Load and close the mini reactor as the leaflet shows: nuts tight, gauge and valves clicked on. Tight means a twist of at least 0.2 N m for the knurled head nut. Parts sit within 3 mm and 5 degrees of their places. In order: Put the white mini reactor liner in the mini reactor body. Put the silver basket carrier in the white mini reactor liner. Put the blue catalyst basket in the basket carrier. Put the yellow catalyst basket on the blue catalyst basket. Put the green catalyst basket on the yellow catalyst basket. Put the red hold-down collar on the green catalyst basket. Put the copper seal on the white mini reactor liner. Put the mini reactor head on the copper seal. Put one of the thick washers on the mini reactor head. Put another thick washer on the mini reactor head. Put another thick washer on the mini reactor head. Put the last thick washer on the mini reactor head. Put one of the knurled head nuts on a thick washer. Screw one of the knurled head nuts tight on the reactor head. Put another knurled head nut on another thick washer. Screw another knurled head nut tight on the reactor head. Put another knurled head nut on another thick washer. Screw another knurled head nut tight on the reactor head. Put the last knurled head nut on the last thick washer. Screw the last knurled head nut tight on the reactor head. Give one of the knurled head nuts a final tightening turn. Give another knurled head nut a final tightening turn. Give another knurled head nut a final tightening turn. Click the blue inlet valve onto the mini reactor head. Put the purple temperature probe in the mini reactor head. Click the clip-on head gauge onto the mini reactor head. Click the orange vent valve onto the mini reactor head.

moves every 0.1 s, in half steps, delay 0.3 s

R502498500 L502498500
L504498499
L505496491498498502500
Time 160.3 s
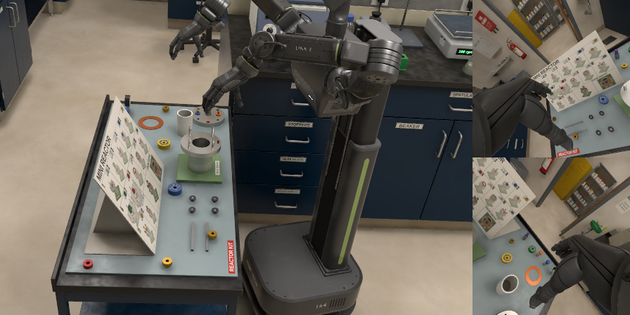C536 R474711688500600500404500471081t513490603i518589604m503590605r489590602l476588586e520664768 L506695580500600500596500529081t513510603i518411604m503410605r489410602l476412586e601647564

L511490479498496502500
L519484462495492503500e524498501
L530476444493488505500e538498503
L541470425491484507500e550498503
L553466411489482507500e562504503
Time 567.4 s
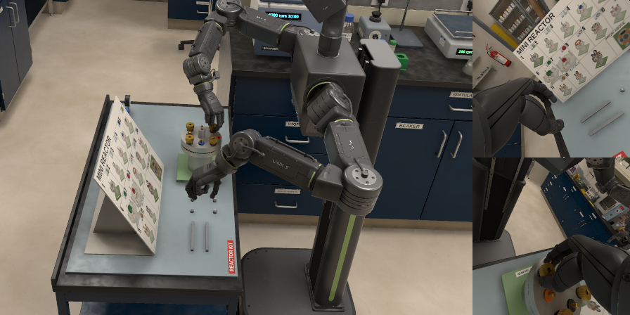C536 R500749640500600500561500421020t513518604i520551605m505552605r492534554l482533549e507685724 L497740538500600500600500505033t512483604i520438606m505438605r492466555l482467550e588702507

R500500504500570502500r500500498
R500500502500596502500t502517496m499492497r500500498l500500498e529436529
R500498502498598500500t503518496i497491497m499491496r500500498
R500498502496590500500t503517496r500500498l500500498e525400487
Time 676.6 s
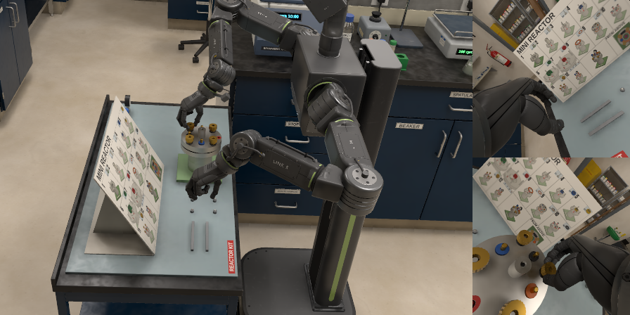C536 R481750638500600500405500468017t507524604i520551604m506556605r492536547l482535543e505676717 L497740538500600500600500505033t512483604i520438606m505438605r492466555l482467550e588702506

Rt517529487i497491496
R499498506500514500500t518533484i497488496m497480491
R499498506500536500500t518534483i497488495m497480490e490492467
R497498506500546500500m500481491e489484457
R496498504500538500500i496486494m504485493
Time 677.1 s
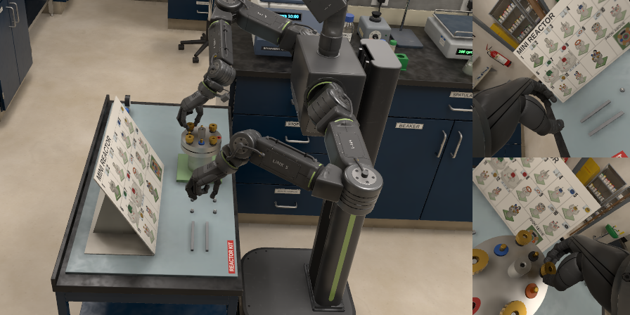C536 R481750639500600500405500470017t508524604i521551604m507556605r492536547l482535543e505676717 L497740538500600500600500505033t512483604i520438606m505438605r492466555l482467550e588702507

Rt510533483i496485494m504481491
Rt492516492i497489496m500482492
Rt491511495i497488496
Rt491510495i497487495m497486494
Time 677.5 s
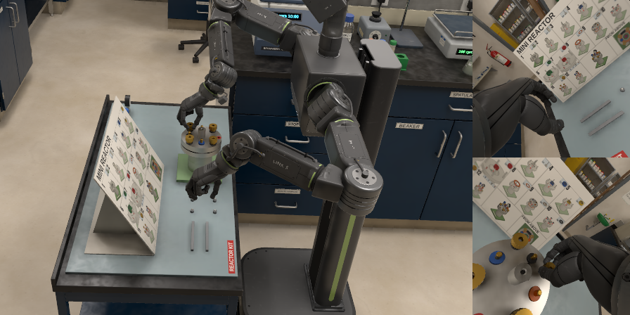C536 R481750638500600500401500487000t525540598i521548603m504554605r492536547l482535543e503674712 L497740538500600500600500505033t512483604i520438606m505438605r492466555l482467550e588702506

Ri498485494m501486494
R502496500t492510494
R494492497t492511494m504485493
R487486489i495485493
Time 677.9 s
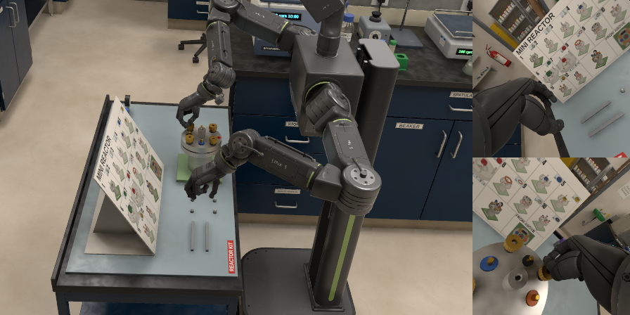C536 R480749639500600499400500492000t525548596i519549604m502548603r492536547l482535543e503674711 L497740538500600500600500505033t512483604i520438606m505438605r492466555l482467550e588703507

R484478486t492512494i495486494m503489494
R486470485t492504498i498492497m503495496r500499501l500500501
R491470489t491486506i502501500m502508502r500499502l501499505
R494476497t490475508i502510501m501520506r500498507l500499504
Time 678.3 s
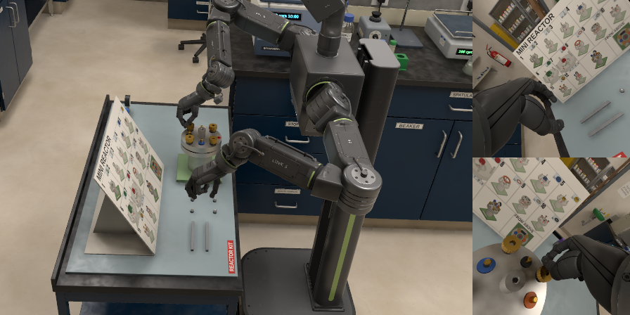C536 R478749639500600500400500492000t526547597i519546604m501543603r492536547l482535543e503674711 L497740539500600500600500505033t512483604i520438606m505438605r492466555l482467550e588703507

Rt490475507i502511501m501518505l500499505
Rt493484503i502508501
Rr500500502l500499502
Rt498498500
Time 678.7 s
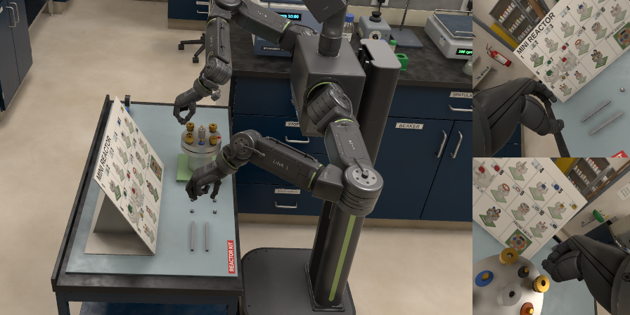C536 R476745636500600500400500492000t520537601i518549604m505547603r492535550l482534546e504672710 L497740538500600500600500505033t512483604i520438606m505438605r492466555l482467550e588702507

Rr500500501
R495496509
R484490522
R464488542t500495500i500505500m500505500
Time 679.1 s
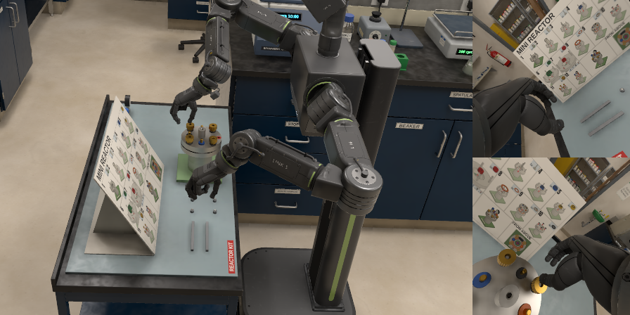C536 R476744637500600500400500492023t513522604i520557605m505557605r492534555l482533550e504672710 L497740538500600500600500505033t512483604i520438606m505438605r492466555l482467550e588702507

R445492564e519498548
R426502582500502500500i500504500
R416514596
R411526604
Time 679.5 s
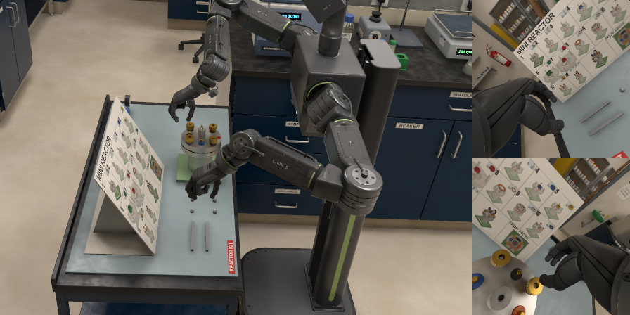C536 R474743639500600500400500491026t513520604i520558605m505559605r492534555l482533550e505671713 L497740538500600500600500505033t512483604i520438606m505438605r492466555l482467550e588702507

R407536607500502502500
R407542607e514532541
R409546606502502502500
R409548604
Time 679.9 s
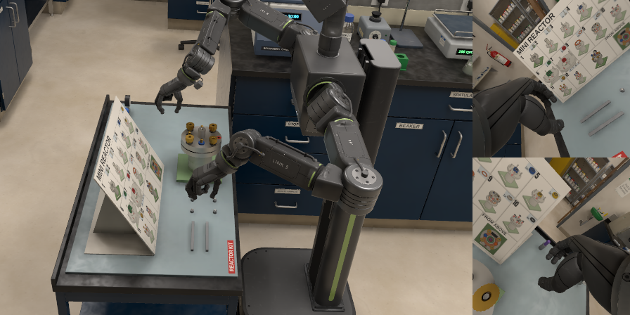C536 R461745653501600500400501492033t513516604i520562605m505562605r492534555l482533550e508674722 L497740538500600500600500505033t512483604i520438606m505438605r492466555l482467550e588702507

R409550604
R409552603500502502500
R409554603e492558503
R411554602500504502500
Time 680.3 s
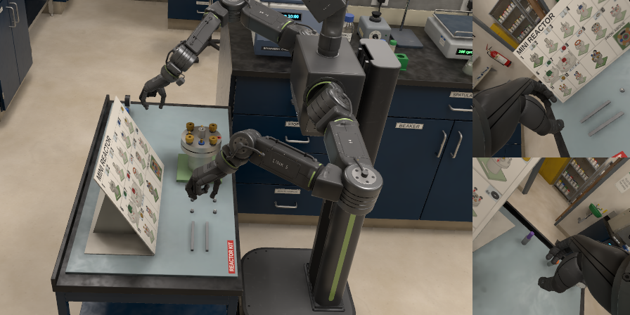C536 R446752669501600500400501493033t513516604i520562605m505562605r492534555l482533550e510679728 L497740538500600500600500505033t512483604i520438606m505438605r492466555l482467550e588702507

R412552600
R421546591
R434536576
R453524551
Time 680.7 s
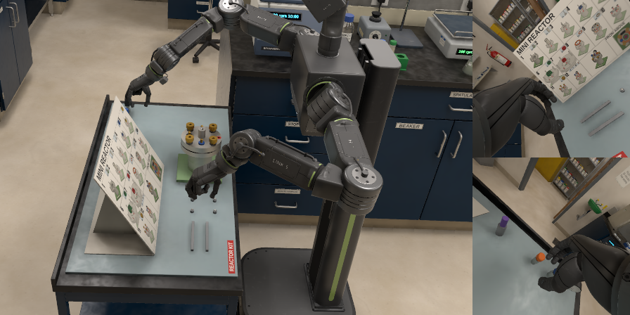C536 R431760685501600500400501494033t513516604i520562605m505562605r492534555l482533550e510687730 L497740538500600500600500505033t512483604i520438606m505438605r492466555l482467550e588702507

R475512529
hold
hold
hold
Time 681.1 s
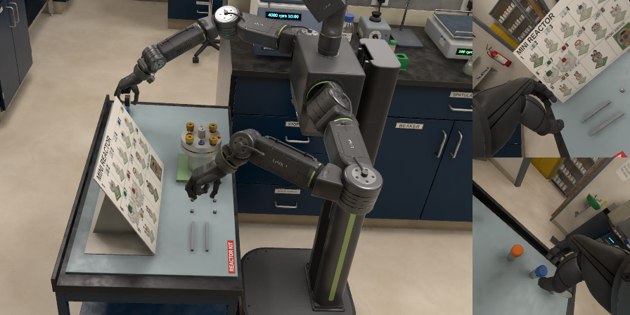C536 R419767699501600500400501495033t513516604i520562605m505562605r492534555l482533550e507695726 L497740538500600500600500505033t512483604i520438606m505438605r492466555l482467550e588702507

hold
hold
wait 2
R502498500
hold
